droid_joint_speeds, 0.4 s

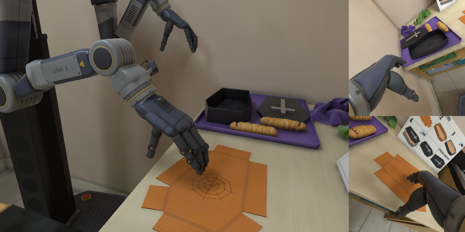R joints -42 -4 52 108 1 -65 2, 455 -278 830, 6 -1 -100, 98 -21 6, 96, tips 15 -12 123, 21 105 124, 4 106 125, -13 106 122, -28 104 102. L joints 0 12 7 138 3 -113 -5, 370 215 992, 0 0 -100, -100 0 0, 96, tips 15 12 123, 21 -106 124, 4 -106 125, -13 -107 122, -28 -104 102. Torso joints 609. Base. Camera 527 -710 1102, -16 91 -38, 98 18 2

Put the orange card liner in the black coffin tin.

[0.04, -0.55, -0.37, 0.19, -0.13, 0.41, 0.66, 0.00, 0.000, 0.000, 0.000, 0.000, 0.000, 0.000, 0.000, 0.000, 0.000, 0.000, 0.000, 0.000, 0.000, 0.000, 0.000, 0.00, 0.00, 0.00, 0.00, 0.00, 0.00, 0.00, 0.00, 0.000, 0.000, 0.000, 0.000, 0.000, 0.000, 0.000, 0.000, 0.000, 0.000, 0.000, 0.000, 0.000, 0.000, 0.000, 0.000, 0.000, 0.000, 0.000]
